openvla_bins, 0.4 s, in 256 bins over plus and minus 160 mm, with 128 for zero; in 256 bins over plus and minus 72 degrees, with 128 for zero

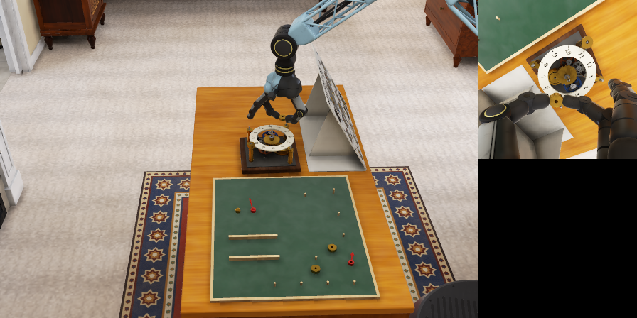R 141 -131 1896, 0 79 62, -86 -32 40, 20, tips 0 -25 157, 30 101 174, 0 18 160, -30 108 170. Camera 1205, -1 -79 -61

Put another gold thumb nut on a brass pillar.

137 119 163 128 128 128 9 128 128 128 128 128 128 128 128 128 128 128 128
